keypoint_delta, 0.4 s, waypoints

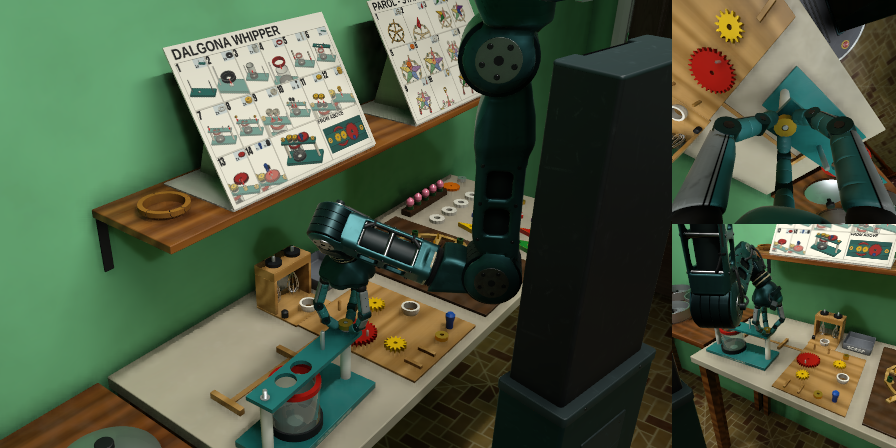R 21 756 1088, 0 100 0, -39 0 -92, 22, tips 0 -17 152, 17 10 152, -19 11 153. Base. Camera 1698, 0 45 89, 100 0 0

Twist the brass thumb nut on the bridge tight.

R500500502502500504498500496t500499500i501501500m499501500 B501500500
